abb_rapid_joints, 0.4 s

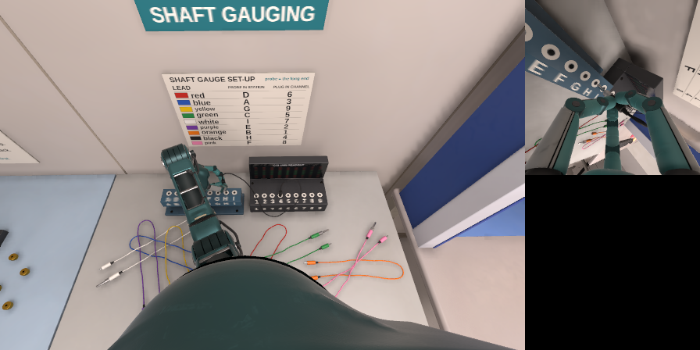R joints -16 29 77 0 -98 94, 568 39 1014, 23 -60 -76, 7 -77 63, 4, tips 0 -4 147, 12 7 152, -12 7 152. Torso joints 845. Base. Camera 100 -14 1728, 55 -11 -83, -20 -98 0
MoveAbsJ [-15.6,28.9,76.9,-0.1,-98.0,93.9], vmax, fine, tool0;
g_MoveTo 4.0;
Set_thumb [0.0,-3.5,147.2];
Set_index [11.7,6.7,151.6];
Set_middle [-12.0,6.9,151.9];
Set_torso [844.8];
Set_base [0.0,0.0,0.0];

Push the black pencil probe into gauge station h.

MoveAbsJ [-15.7,28.8,75.2,0.0,-96.3,94.0], vmax, fine, tool0;
g_MoveTo 0.0;
Set_thumb [0.0,-1.0,145.6];
Set_index [-5.5,-3.2,141.2];
Set_middle [5.5,-3.2,141.2];
Set_base [-0.1,0.0,0.0];
